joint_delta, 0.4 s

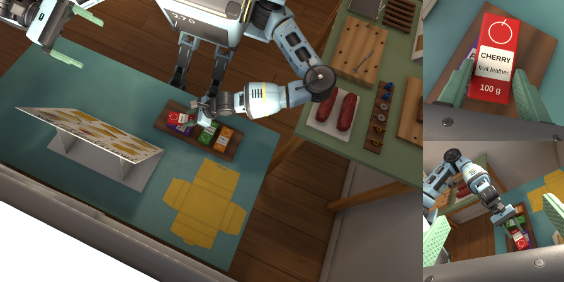R joints 110 34 -33 80 -56 87 -17, 533 -142 489, -6 94 -33, 95 -5 -30, 110. L joints 123 50 -118 121 -92 29 -11, 444 98 78, 14 -62 -77, -98 -20 -1, 47. Torso joints 395. Base. Camera 904 273 1069, -38 -5 -93, -34 94 9

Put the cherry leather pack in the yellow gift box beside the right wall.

R493501500502500498497500 L466505540442280529847492 T504
